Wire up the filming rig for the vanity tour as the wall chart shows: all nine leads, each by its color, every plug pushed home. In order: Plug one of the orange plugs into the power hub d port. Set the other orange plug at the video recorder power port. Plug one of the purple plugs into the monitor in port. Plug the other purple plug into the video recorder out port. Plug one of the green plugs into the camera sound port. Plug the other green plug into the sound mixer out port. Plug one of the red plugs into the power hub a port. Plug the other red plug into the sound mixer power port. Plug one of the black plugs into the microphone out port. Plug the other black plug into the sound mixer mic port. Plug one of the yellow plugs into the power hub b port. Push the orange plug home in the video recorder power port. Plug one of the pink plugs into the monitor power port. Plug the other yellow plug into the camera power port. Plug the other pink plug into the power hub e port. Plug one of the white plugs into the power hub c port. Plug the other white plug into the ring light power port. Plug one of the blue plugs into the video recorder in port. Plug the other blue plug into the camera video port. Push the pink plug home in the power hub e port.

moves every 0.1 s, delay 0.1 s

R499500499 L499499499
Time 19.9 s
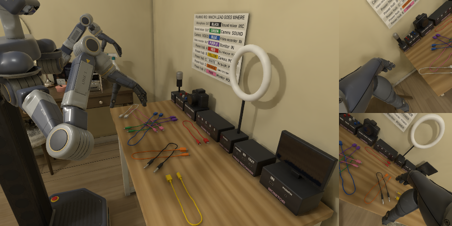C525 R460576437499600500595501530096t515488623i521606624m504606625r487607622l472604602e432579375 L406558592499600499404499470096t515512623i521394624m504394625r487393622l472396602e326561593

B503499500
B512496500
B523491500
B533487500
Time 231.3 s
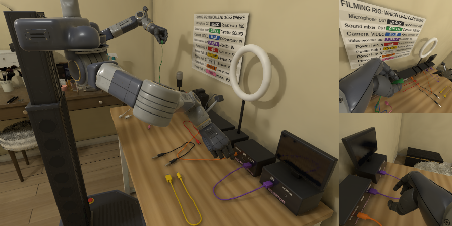C525 R553616413548587515530500405017t515524624i515569625m506543574r490540566l479539559e491546366 L489534567508564424401499489000t516464625i516442625m506455562r490458556l478458551e388533590

hold
hold
hold
hold
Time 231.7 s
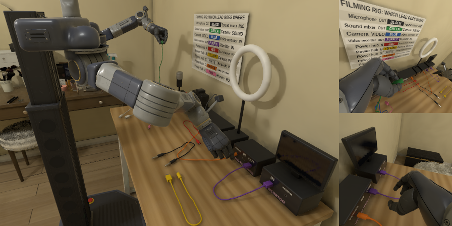C525 R553616413548587515530500405017t515524624i515569625m506543574r490540566l479539559e491546366 L489534567508564424401499489000t516464625i516442625m506455562r490458556l478458551e388533590

hold
hold
hold
hold
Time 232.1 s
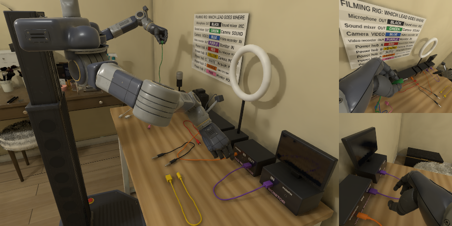C525 R553616413548587515530500405017t515524624i515569625m506543574r490540566l479539559e491546366 L489534567508564424401499489000t516464625i516442625m506455562r490458556l478458551e388533590

hold
hold
hold
hold
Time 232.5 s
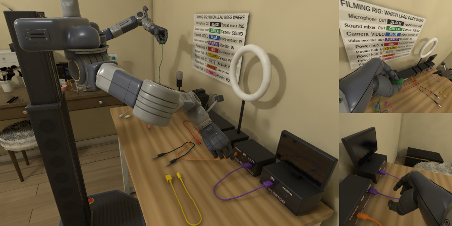C525 R553616413548587515530500405017t515524624i515569625m506543574r490540566l479539559e491546366 L489534567508564424401499489000t516464625i516442625m506455562r490458556l478458551e388533590

hold
hold
hold
Lt504477491i504520492
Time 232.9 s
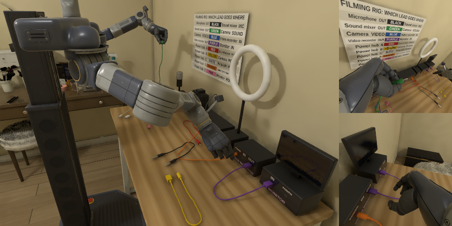C525 R553616413548587515530500405017t515524624i515569625m506543574r490540566l479539559e491546366 L489534567508564424401499489000t516464625i516442625m506455562r490458556l478458551e388533590

hold
hold
Li493522489
Lt509481492i491522489
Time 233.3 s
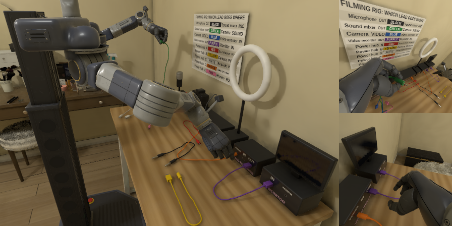C525 R553616413548587515530500405017t515524624i515569625m506543574r490540566l479539559e491546366 L489534567508564424401499489000t511458623i529446625m506455562r490458556l478458551e388533590

Lt507485494i493517492
Li499519491
Lt508482493i499518492
hold
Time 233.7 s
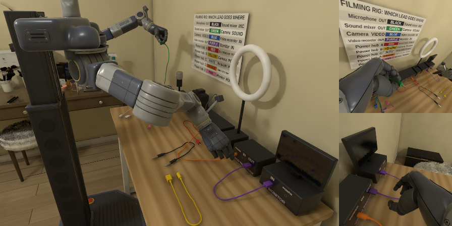C525 R553616413548587515530500405017t515524624i515569625m506543574r490540566l479539559e491546366 L489534567508564424401499489000t507458622i519445625m506455562r490458556l478458551e388533590

hold
hold
hold
hold
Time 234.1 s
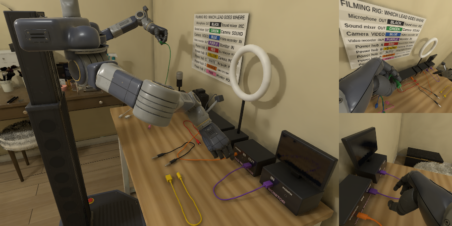C525 R553616413548587515530500405017t515524624i515569625m506543574r490540566l479539559e491546366 L489534567508564424401499489000t505453620i523449624m506455562r490458556l478458551e388533590

hold
hold
hold
hold
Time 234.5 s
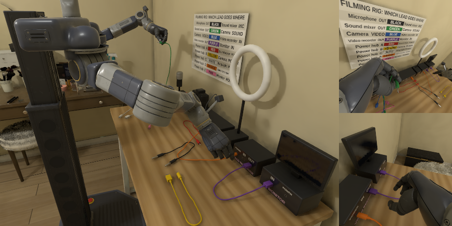C525 R553616413548587515530500405017t515524624i515569625m506543574r490540566l479539559e491546366 L489534567508564424401499489000t504451619i523450624m506455562r490458556l478458551e388533590

hold
hold
hold
hold
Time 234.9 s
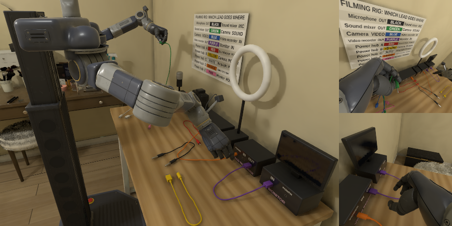C525 R553616413548587515530500405017t515524624i515569625m506543574r490540566l479539559e491546366 L489534567508564424401499489000t504451619i523450624m506455562r490458556l478458551e388533590

hold
hold
hold
hold
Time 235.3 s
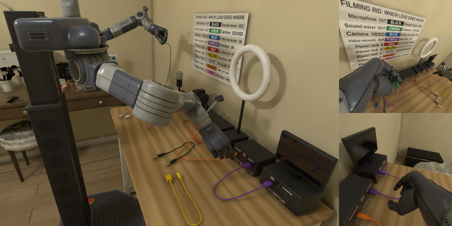C525 R553616413548587515530500405017t515524624i515569625m506543574r490540566l479539559e491546366 L489534567508564424401499489000t504451619i523450624m506455562r490458556l478458551e388533590

hold
L499498497
L499498494
L499497492
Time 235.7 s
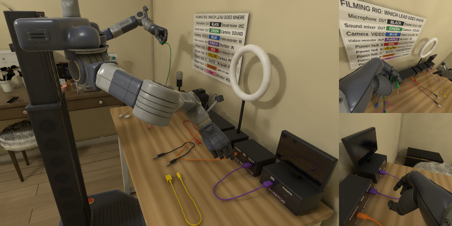C525 R553616413548587515530500405017t515524624i515569625m506543574r490540566l479539559e491546366 L489534566508564424401499489000t504451619i523450624m506455562r490458556l478458551e388533590

L499497490
L500497487e498494499
L500497484
L499496481
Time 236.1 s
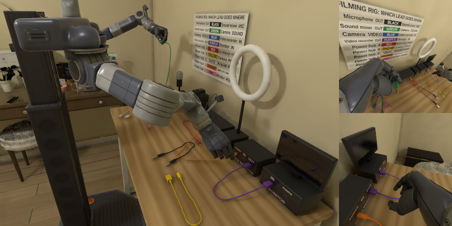C525 R553616413548587515530500405017t515524624i515569625m506543574r490540566l479539559e491546366 L489533561508564424401499489000t504451619i523450624m506455562r490458556l478458551e387531590

L500495479
L500495475
L501494472e501491499
L501493470
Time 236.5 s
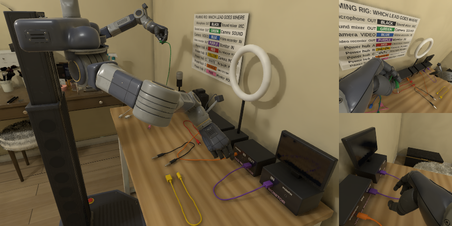C525 R553616413548587515530500405017t515524624i515569625m506543574r490540566l479539559e491547366 L490531551508564424401499489000t504451619i523451624m506455562r490458556l478458551e386529590

L500493469
L500493469e503487499
L500494469
L500494470e508493501
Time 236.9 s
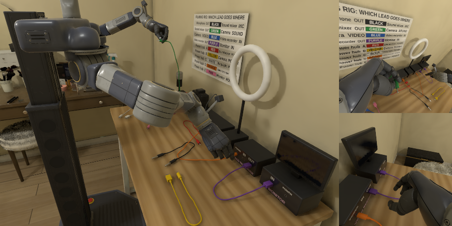C525 R553616413548587515530500405017t515524624i515569625m506543574r490540566l479539559e491546366 L490528538508564424401499489000t504451619i523451623m506455562r490458556l478458551e387523589

L500494471e512499503
L500494474e514502503
L500495478e514502503
L500495482
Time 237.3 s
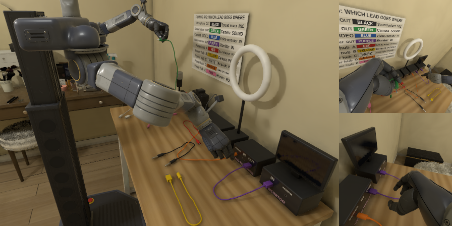C525 R553616413548587515530500405017t515524624i515569625m506543574r490540566l479539559e491546366 L491526526508564424401499489000t504450619i522452623m506455562r490458556l478458551e393523590

L499495485e510499502
L498497487e511504502
L499498489
L499498492
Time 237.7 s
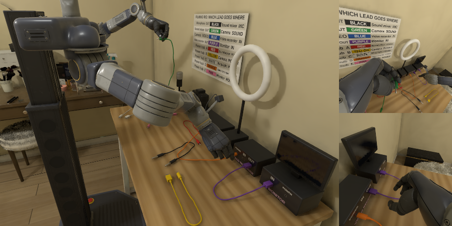C525 R553616413548587515530500405017t515524624i515569625m506543574r490540566l479539559e491546366 L491525520508564424401499488000t504449618i522453623m506455562r490458556l478458551e396523591

L499498493
hold
hold
hold
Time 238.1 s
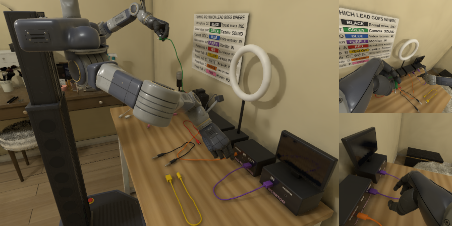C525 R553616413548587515530500405017t515524624i515569625m506543574r490540566l479539559e491546366 L491524517508564424401499489000t504448618i522454622m506455562r490458556l478458551e397522591

Lt513493498i498510495
hold
hold
hold
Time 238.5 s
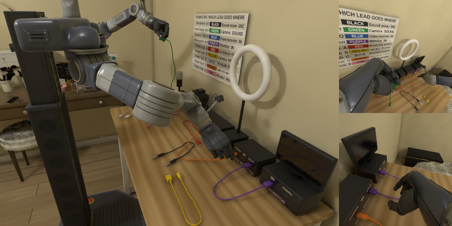C525 R553616413548587515530500405017t515524624i515569625m506543574r490540566l479539559e491546366 L491524517508564424401499489000t504445616i520466616m506454562r490458556l478458551e397522591

Lt510497500i499495503
hold
hold
hold
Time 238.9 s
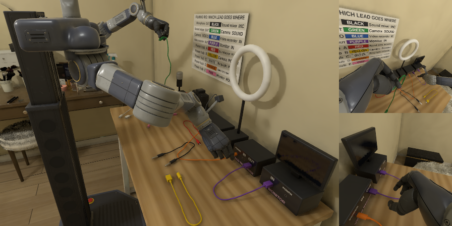C525 R553616413548587515530500405017t515524624i515569625m506543574r490540566l479539559e491546366 L491524517508564424401499489000t509443616i520467615m506454562r490458556l478458551e397522591

hold
hold
hold
hold
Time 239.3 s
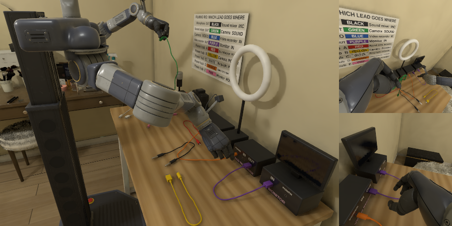C525 R553616413548587515530500405017t515524624i515569625m506543574r490540566l479539559e491546366 L491524517508564424401499489000t510443616i520467615m506454563r490458556l478458551e397522591

hold
hold
hold
hold
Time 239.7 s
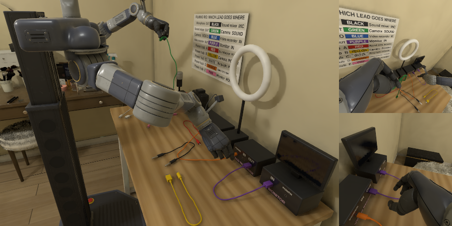C525 R553616413548587515530500405017t515524624i515569625m506543574r490540566l479539559e491546366 L491524517508564424401499489000t510443616i520467615m506454563r490458556l478458551e397522591

hold
hold
hold
hold
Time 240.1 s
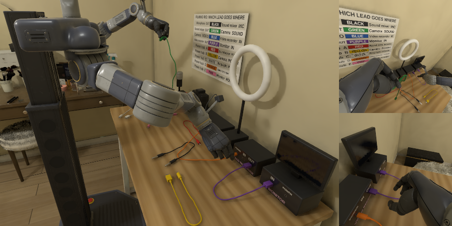C525 R553616413548587515530500405017t515524624i515569625m506543574r490540566l479539559e491546366 L491524517508564424401499489000t510443616i520467615m506454563r490458556l478458551e397522591

hold
hold
hold
hold
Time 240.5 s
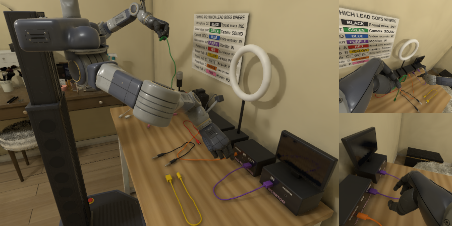C525 R553616413548587515530500405017t515524624i515569625m506543574r490540566l479539559e491546366 L491524517508564424401499489000t510443616i520467615m506454563r490458556l478458551e397522591

hold
hold
hold
hold
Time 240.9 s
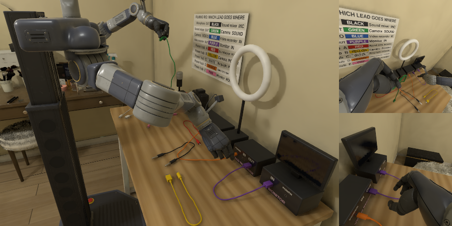C525 R553616413548587515530500405017t515524624i515569625m506543574r490540566l479539559e491546366 L491524517508564424401499489000t510443616i520467615m506454563r490458556l478458551e397522591

hold
hold
hold
hold
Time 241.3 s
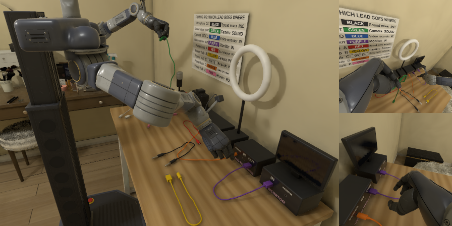C525 R553616413548587515530500405017t515524624i515569625m506543574r490540566l479539559e491546366 L491524517508564424401499489000t510443616i520467615m506454563r490458556l478458551e397522591

hold
hold
hold
hold
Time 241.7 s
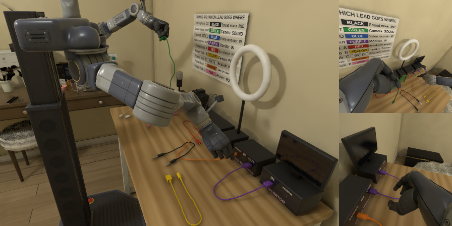C525 R553616413548587515530500405017t515524624i515569625m506543574r490540566l479539559e491546366 L491524517508564424401499489000t510443616i520467615m506454563r490458556l478458551e397522591

hold
hold
hold
hold
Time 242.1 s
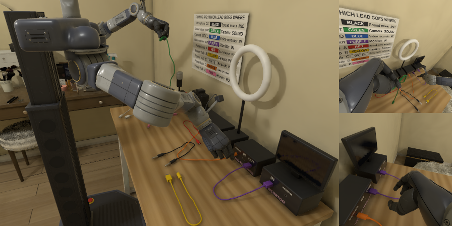C525 R553616413548587515530500405017t515524624i515569625m506543574r490540566l479539559e491546366 L491524517508564424401499489000t510443616i520467615m506454563r490458556l478458551e397522591

hold
hold
hold
hold
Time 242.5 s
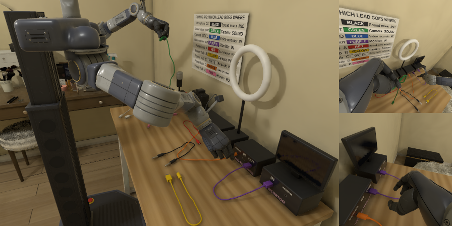C525 R553616413548587515530500405017t515524624i515569625m506543574r490540566l479539559e491546366 L491524517508564424401499489000t510443616i520467615m506454563r490458556l478458551e397522591

hold
hold
Le503503501
Le510515504
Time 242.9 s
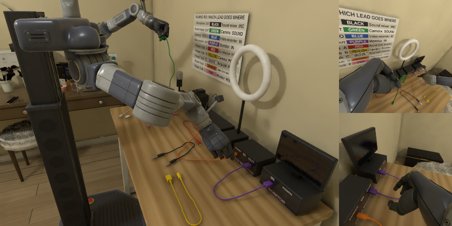C525 R553616413548587515530500405017t515524624i515569625m506543574r490540566l479539559e491546366 L491524517508564424401499488000t510443616i520467615m506454563r490458556l478458551e397523591

Le521528506
Le528537506
Re501499501 Le532539503
Le534538499
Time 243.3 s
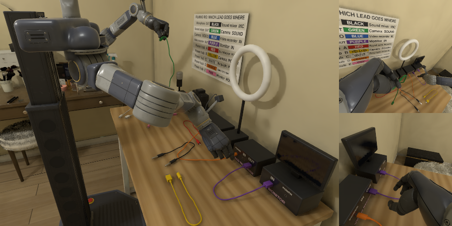C525 R553616413548587515530500405017t515524624i515569625m506543574r490540566l479539559e491546366 L491524518508564424401499488000t510443616i520467615m506454563r490458556l478458551e408538593

Le536537495
Le538535491
Le538532487
L499499500e538529484
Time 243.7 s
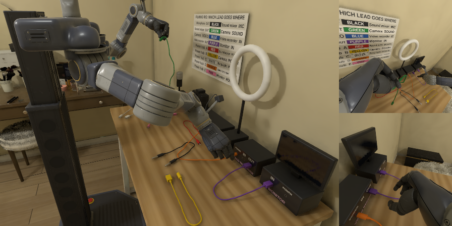C525 R553616413548587515530500405017t515524624i515569625m506543574r490540566l479539559e491546366 L491524518509564424401499488000t510443616i520467615m506454563r490458556l478458551e424553589

Le538526481
Le538523478
Le538520475
L500502499e532516476
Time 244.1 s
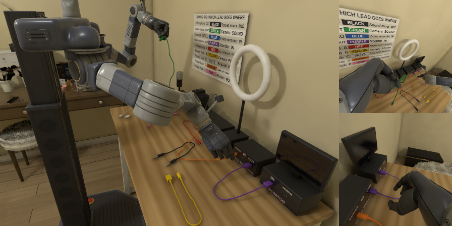C525 R553616413548587515530500405017t515524624i515569625m506543574r490540566l479539559e491546366 L491524518509564424401499488000t510443616i520467615m506454563r490458556l478458551e440564579

L504509497501498501500
L508517496502496501500e494509499
L512525494503494500500
L514531493503493500500
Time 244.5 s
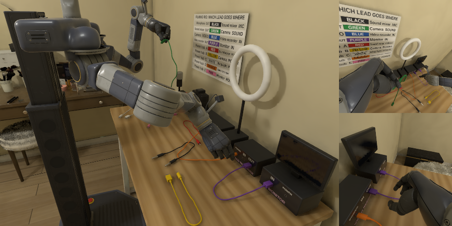C525 R553616413548587515530500405017t515524624i515569625m506543574r490540566l479539559e491546366 L494530516511566425401498484000t510443616i520467615m506454563r490458556l478458551e442569576

L513533490503492500500
R500500500 L511533489504491501500
L507533486504489502500e495515493
L504533484504487502500
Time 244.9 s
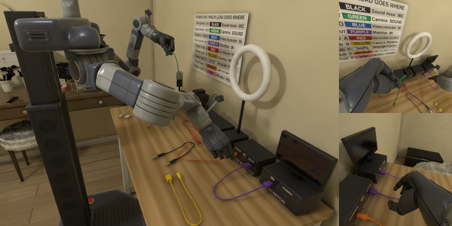C525 R553616413548587515530500405017t515524624i515569625m506543574r490540566l479539559e491546366 L501545512519570431404498471000t510443616i520467615m506454563r490458556l478458551e439578571

L502533483504485502500
L502534483504485502500
L503535483505485502500
L503535482505485503500
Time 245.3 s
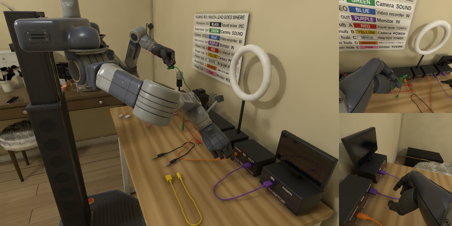C525 R553616413548587515530500405017t515524624i515569625m506543574r490540566l479539559e491546366 L503561505531574441413497451000t510443616i520467615m506454563r490458556l478458551e440584566

L503534482504485503500e510507484
L503533483504485502500
L503533486504485502500
L502532488504485502500e512506482
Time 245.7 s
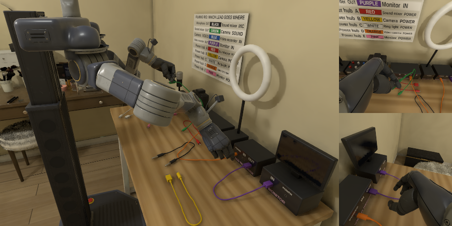C525 R553616413548587515530500405017t515524624i515569625m506543574r490540566l479539559e491546366 L505577497540579454426498433000t510443616i520467615m506454563r490458556l478458551e445588558

L500531490504485503500
L498530491503485504500e508511475
L497524491502486504500
L497518491501489503500e503510477
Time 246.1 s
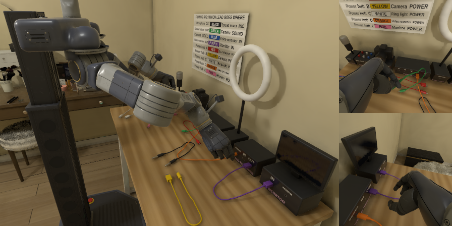C525 R553616413548587515530500405017t515524624i515569625m506543574r490540566l479539559e491546366 L506591493545583467444498417000t510443616i520467615m506454563r490458556l478458551e449592548

L498516491500490502500e483529458
L496521492501488503500e465543439
L493527492502486505500e463534440
L492529492503485505500e469520451
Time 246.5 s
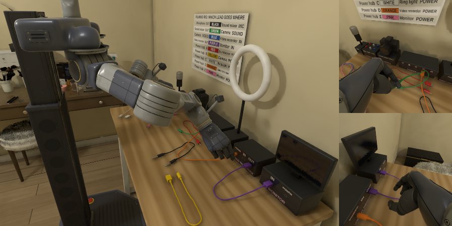C525 R553616413548587515530500405017t515524624i515569625m506543574r490540566l479539559e491546366 L505600489545586477459497409000t510443617i520467615m506454563r490458556l478458551e438605526

L493530492503484504500e474512459
L493531494502484504500e479507466
L493532495502484504500e484504473
L494534497501485504500e490502480
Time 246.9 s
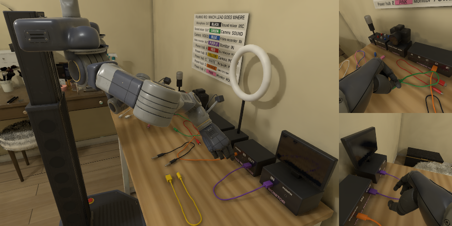C525 R553616413548587515530500405017t515524624i515569625m506543574r490540566l479539559e491546366 L502613487543590491483498401000t510443617i520467615m506454563r490458556l478458551e428609510

L495534498500486505500e494500486
L495533500500488505500
L494531502500489504500m500501500
L494526504499491503500t505518507i496480510m500502505r500501504l501501504
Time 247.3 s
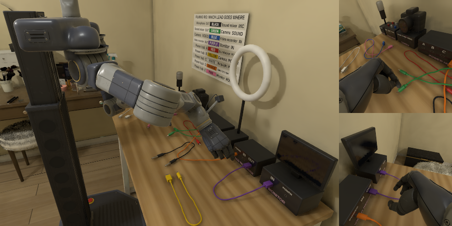C525 R553616413548587515530500405017t515524624i515569625m506543574r490540566l479539559e491546366 L500629487537593501504499400000t510444617i520466616m506454563r490458556l478458551e426609506

L495519504499493502500t506514507i497483509m500502512r500502510l501503509
L497511503t506511506i497485508m500502511
L499503501500499501500l500501505
Lt507506503i499493503r500500501l500500501
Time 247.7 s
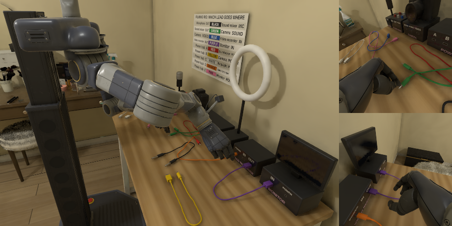C525 R553616413548587515530500405017t515524624i515569625m506543574r490540566l479539559e491546366 L499636488535594503512499401000t508449620i519459621m506457573r490460565l479461559e426609506

Lt508497499i500502499m500500498r500500498l500499498
Lt509489495i502509495m500500497r500500497l501500497
L498498501m500500498r500500498l501500498
L497490502500504500500t507501500i499496501
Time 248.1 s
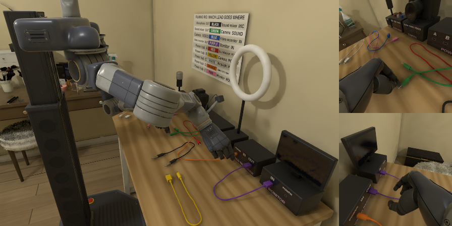C525 R553616413548587515530500405017t515524624i515569625m506543574r490540566l479539559e491546366 L499636488534594503512499401000t509448620i519463620m506456572r490460564l479461557e426609506

L496480503500508500500t505522504i496474506m500501501r500500502l500500502e493502500
L495472505500511499500t504530505i496465506m500500502
L493467507500514499500t503535505i496460506r500500502e489504503
L492468510500516500500t507527503m500500502
